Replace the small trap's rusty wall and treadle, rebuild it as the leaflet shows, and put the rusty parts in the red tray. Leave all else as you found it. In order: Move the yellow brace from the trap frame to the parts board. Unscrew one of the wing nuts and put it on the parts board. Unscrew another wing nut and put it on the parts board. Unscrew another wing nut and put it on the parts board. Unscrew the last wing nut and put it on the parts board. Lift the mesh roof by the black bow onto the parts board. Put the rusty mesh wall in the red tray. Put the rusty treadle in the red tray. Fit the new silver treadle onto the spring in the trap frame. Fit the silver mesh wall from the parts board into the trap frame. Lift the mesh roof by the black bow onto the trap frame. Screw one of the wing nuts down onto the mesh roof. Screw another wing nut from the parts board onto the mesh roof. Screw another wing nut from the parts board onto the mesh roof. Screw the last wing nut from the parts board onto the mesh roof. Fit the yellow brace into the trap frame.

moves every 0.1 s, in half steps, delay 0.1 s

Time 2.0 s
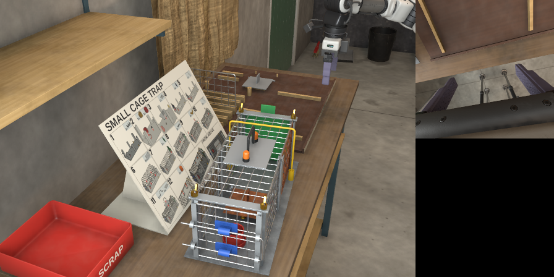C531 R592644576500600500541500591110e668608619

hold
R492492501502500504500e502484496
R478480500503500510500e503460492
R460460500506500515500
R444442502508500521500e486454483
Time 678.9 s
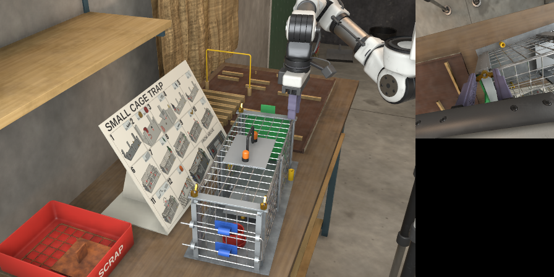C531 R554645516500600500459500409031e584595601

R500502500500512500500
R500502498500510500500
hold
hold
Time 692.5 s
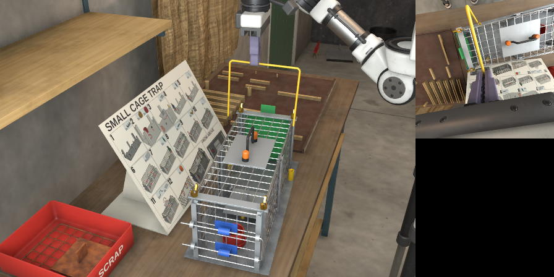C531 R526605508502600500469500405003e570580579

R500534498e491522509
R500542500
R500544500
R500544500
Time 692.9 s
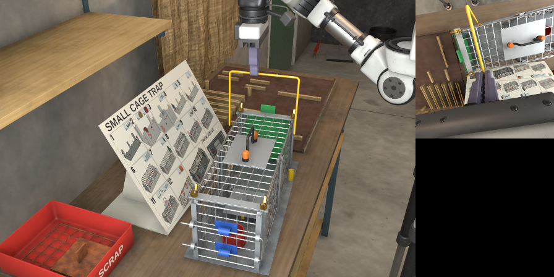C531 R526613508504600499469501405003e569584580

R500544500
R500546500
R502546500
R502546500
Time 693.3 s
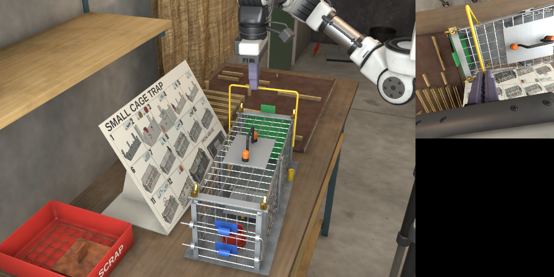C531 R526622508504600499469501405003e568588583

R500546500
R498544500
R498542502
R498542502
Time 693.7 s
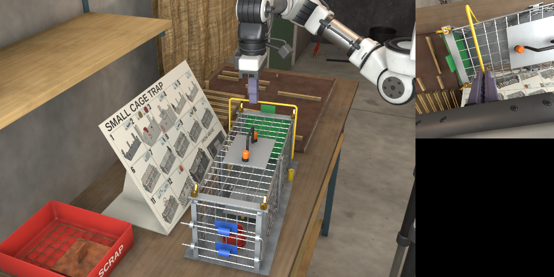C531 R526631508504600499469501405003e567592585

R500538502
R500530500
R500518500e494516505
R500508500
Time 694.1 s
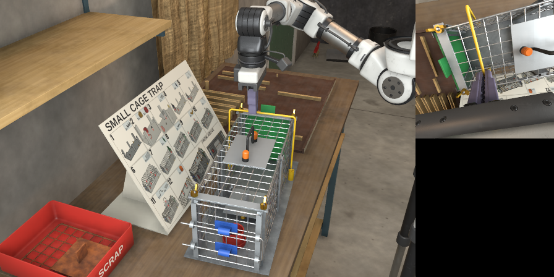C531 R526639508504600499469501405003e567595586

hold
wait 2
R500502498
R502504498
R502508498
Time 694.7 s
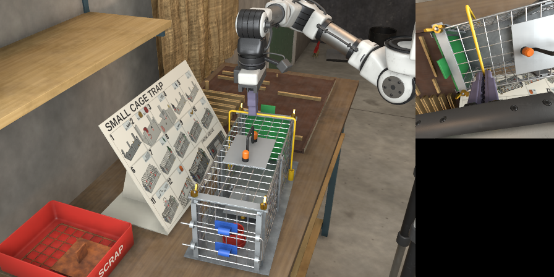C531 R526639508504600499469501405003e566597587

R502508500
R500508500500502498500
R500508500
R500508498
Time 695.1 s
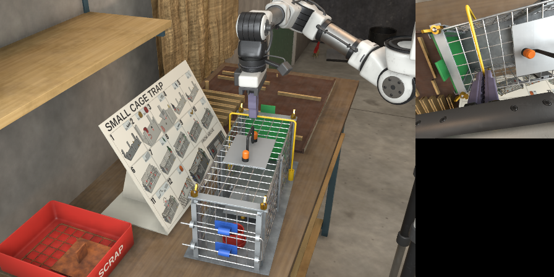C531 R526641508504600499469501405003e566597587

R502508498
R502508498
R502508500
R500508500
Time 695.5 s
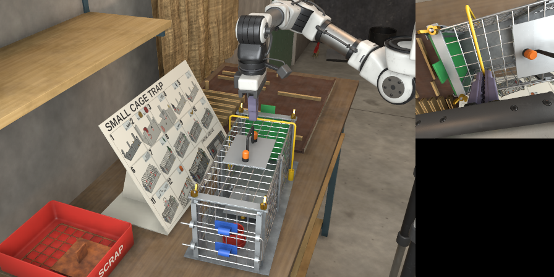C531 R526643507504600500469501405003e566598587

R500508500
R500510500
R500510500
R500508500
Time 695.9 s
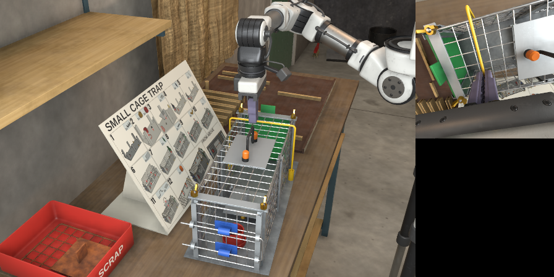C531 R526645507505600499469501405003e566599587

R500508500
R500508498
R500510500
R500510498
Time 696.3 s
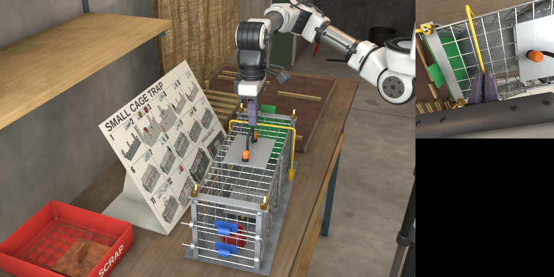C531 R526646508505600500469501405003e565599587

R500500500
hold
hold
R500498496
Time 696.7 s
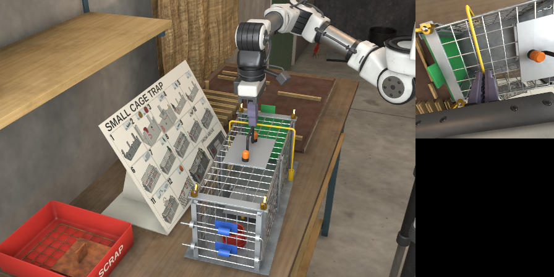C531 R526647508505600500469501405003e566600587

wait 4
R500500496
R500500498
R500502498
hold
R500504498
R500506498
hold
R500508498
R500510498
hold
R500512498
hold
R500500500
R500500498
hold
